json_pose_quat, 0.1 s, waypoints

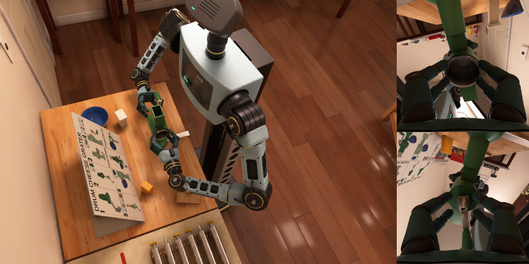R 227 -137 137, 18 98 5, -94 19 -27, 34, tips 19 -25 131, 19 25 131, -19 27 131, -19 -27 131. L 247 -10 141, -17 -98 0, 96 -17 22, 50, tips 19 33 130, 19 -33 130, -19 -32 130, -19 33 130. Base. Camera 548 602 1301, -33 -41 -85, -86 51 8
{"right": {"position": [0.227, -0.137, 0.137], "rotation": [0.617, -0.508, 0.463, 0.383], "gripper": 0.034, "thumb": [0.019, -0.025, 0.131], "index": [0.019, 0.025, 0.131], "middle": [-0.019, 0.027, 0.131], "ring": [-0.019, -0.027, 0.131]}, "left": {"position": [0.247, -0.010, 0.141], "rotation": [0.512, 0.589, 0.391, -0.488], "gripper": 0.050, "thumb": [0.019, 0.033, 0.130], "index": [0.019, -0.033, 0.130], "middle": [-0.019, -0.032, 0.130], "ring": [-0.019, 0.033, 0.130]}, "base": [0.000, 0.000, 0.000]}

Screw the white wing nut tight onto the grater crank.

{"right": {"position": [0.227, -0.138, 0.140], "rotation": [0.701, -0.660, 0.237, 0.130], "gripper": 0.038, "thumb": [0.019, -0.027, 0.131], "index": [0.019, 0.027, 0.131], "middle": [-0.019, 0.028, 0.130], "ring": [-0.019, -0.028, 0.131]}, "left": {"position": [0.248, -0.012, 0.141], "rotation": [0.306, 0.407, 0.574, -0.641], "gripper": 0.036, "thumb": [0.019, 0.013, 0.125], "index": [0.027, -0.001, 0.119], "middle": [-0.011, 0.000, 0.119], "ring": [-0.011, 0.000, 0.118]}}
